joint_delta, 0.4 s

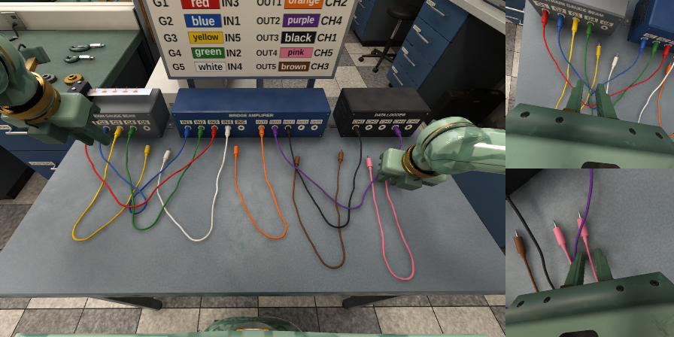R joints 103 68 -118 121 79 -76 102, 461 -343 15, 33 -10 -94, -30 -95 0, 20. L joints 94 72 -80 125 108 -101 84, 465 319 154, 34 0 -94, 0 -100 0, 23. Torso joints 304. Base. Head 0 53. Camera 154 0 470, 60 0 -80, 0 -100 0

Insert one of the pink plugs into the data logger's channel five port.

R496472515432527522449500 B500500500 E501500
